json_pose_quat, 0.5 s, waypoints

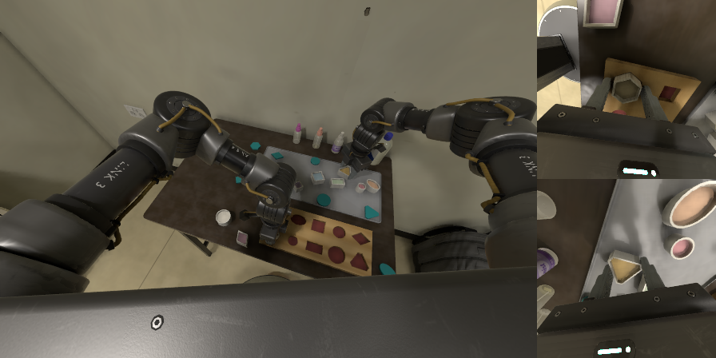R 580 -358 34, 0 1 -100, -95 -30 0, 48. L 335 -28 34, 0 0 -100, 93 -37 0, 54. Base. Camera 121 -4 688, 56 -3 -83, -5 -100 0
{"right": {"position": [0.580, -0.358, 0.034], "rotation": [0.003, -0.808, 0.590, 0.002], "gripper": 0.048}, "left": {"position": [0.335, -0.028, 0.034], "rotation": [0.000, -0.826, -0.563, 0.000], "gripper": 0.054}, "base": [0.000, 0.000, 0.000]}

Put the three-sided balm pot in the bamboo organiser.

{"right": {"position": [0.567, -0.349, 0.067], "gripper": 0.039}, "left": {"position": [0.339, -0.009, 0.067], "rotation": [0.000, -0.822, -0.569, -0.001], "gripper": 0.070}}
